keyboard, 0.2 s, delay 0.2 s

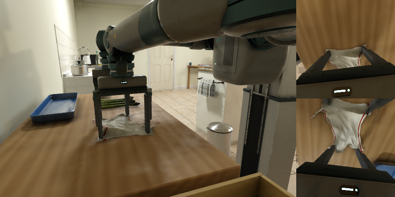R -132 211 627, 0 100 0, -95 0 -32, 89. L -72 222 482, 0 100 0, -95 0 -30, 128. Base. Camera 235, 0 24 97, 100 2 0

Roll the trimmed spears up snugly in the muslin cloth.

R> a1 f4 s4
